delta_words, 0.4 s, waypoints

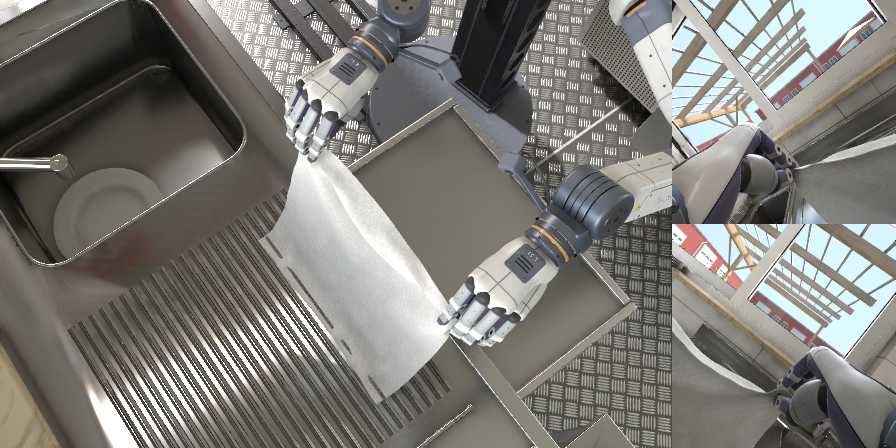R -14 902 427, -41 77 -49, -50 -64 -59, 0, tips 16 39 123, 20 49 125, 5 46 125, -13 47 122, -27 49 109. L 161 896 194, -47 77 -43, 57 64 51, 0, tips 16 -39 126, 23 -50 125, 3 -46 125, -12 -47 122, -28 -49 109. Camera 2056, 2 94 34, 100 -2 0

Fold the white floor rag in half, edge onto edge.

R left 4 up 34 near 3 tipaway 1 tipright 1t503521491i499485493m500494497r500501500l500500500 L left 4 up 33 near 2 tipaway 1 tipright 1t502469486i497515493m502505497r500500500l501500500
